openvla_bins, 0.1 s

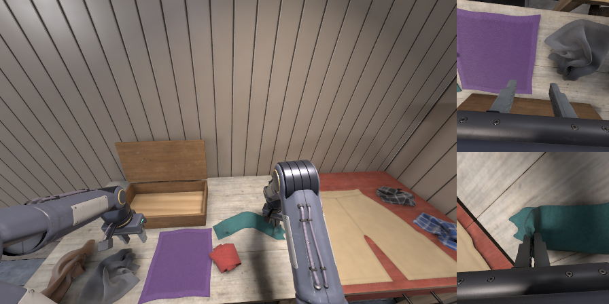R 246 373 776, 21 87 45, -85 -7 53, 4. L -339 318 555, 1 83 56, -100 5 -6, 51. Base. Camera 796, 0 -83 -56

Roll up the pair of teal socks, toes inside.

127 128 128 124 131 124 0 128 128 128 128 128 128 118 128 128 128
